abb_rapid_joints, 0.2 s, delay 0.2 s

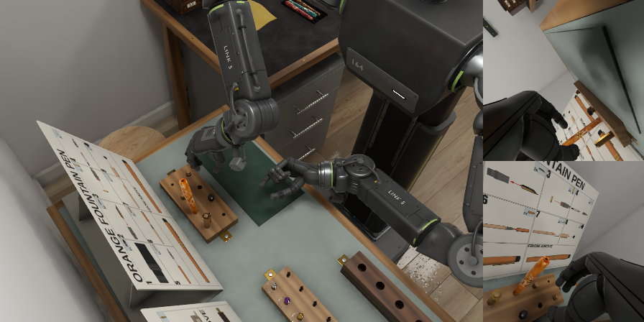R joints 122 11 -133 102 90 -77 137, 518 -103 168, -1 1 -100, 57 -82 -1, 26, tips 13 20 104, 20 59 105, 5 59 105, -9 34 55, -18 33 49. L joints 49 38 -104 126 -49 -54 12, 414 -15 83, 99 -8 -14, 8 100 0, 14, tips 12 -20 104, 13 -58 105, 6 -36 62, -8 -34 55, -17 -33 50. Torso joints 746. Base. Camera 791 344 917, -37 -45 -81, -78 63 0
T_ROB_R: MoveAbsJ [121.8,11.2,-132.9,102.2,89.6,-77.2,137.4], vmax, fine, tool0;
T_ROB_R: g_MoveTo 26.3;
T_ROB_R: Set_thumb [12.8,19.8,104.3];
T_ROB_R: Set_index [20.0,58.6,105.4];
T_ROB_R: Set_middle [5.5,58.9,105.4];
T_ROB_R: Set_ring [-8.7,33.9,55.2];
T_ROB_R: Set_little [-18.2,33.2,49.2];
T_ROB_L: MoveAbsJ [49.0,38.3,-103.9,125.7,-49.1,-53.6,12.2], vmax, fine, tool0;
T_ROB_L: g_MoveTo 14.3;
T_ROB_L: Set_thumb [12.3,-20.4,104.0];
T_ROB_L: Set_index [12.6,-58.3,105.1];
T_ROB_L: Set_middle [5.7,-36.4,62.0];
T_ROB_L: Set_ring [-8.0,-34.1,55.1];
T_ROB_L: Set_little [-17.5,-32.9,49.8];
Set_torso [746.3];
Set_base [0.0,0.0,0.0];

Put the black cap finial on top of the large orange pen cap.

T_ROB_R: MoveAbsJ [113.0,6.8,-137.5,98.8,84.9,-73.3,145.2], vmax, fine, tool0;
T_ROB_R: g_MoveTo 26.7;
T_ROB_R: Set_thumb [12.9,19.2,104.3];
T_ROB_R: Set_index [20.0,58.9,105.4];
T_ROB_R: Set_middle [5.5,59.1,105.4];
T_ROB_R: Set_ring [-8.8,34.0,54.4];
T_ROB_R: Set_little [-18.1,33.2,49.3];
T_ROB_L: MoveAbsJ [48.9,38.5,-103.9,126.3,-49.1,-54.1,11.9], vmax, fine, tool0;
T_ROB_L: g_MoveTo 14.5;
T_ROB_L: Set_thumb [12.5,-20.8,104.1];
T_ROB_L: Set_index [12.0,-57.8,105.0];
T_ROB_L: Set_middle [5.6,-36.3,62.1];
T_ROB_L: Set_ring [-8.1,-34.3,54.7];
T_ROB_L: Set_little [-17.8,-33.4,49.0];
Set_torso [744.6];
